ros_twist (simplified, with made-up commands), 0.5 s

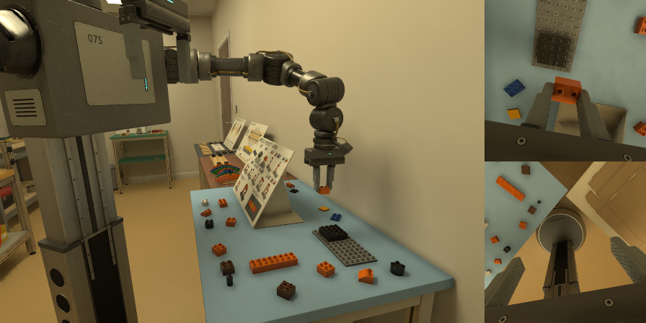R 363 -132 487, 0 0 -100, 0 -100 0, 110. L 591 294 169, 0 -1 -100, -84 -54 1, 31. Camera 657 -508 439, -38 90 -23, 93 38 -3

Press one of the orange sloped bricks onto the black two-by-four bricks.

right_twist: {linear: {x: 0.000, y: 0.000, z: 0.000}, angular: {x: 0.00, y: 0.00, z: 0.00}}
right_gripper: {position: 0.110}
left_twist: {linear: {x: 0.043, y: 0.017, z: -0.135}, angular: {x: 0.00, y: 0.01, z: 0.03}}
left_gripper: {position: 0.020}
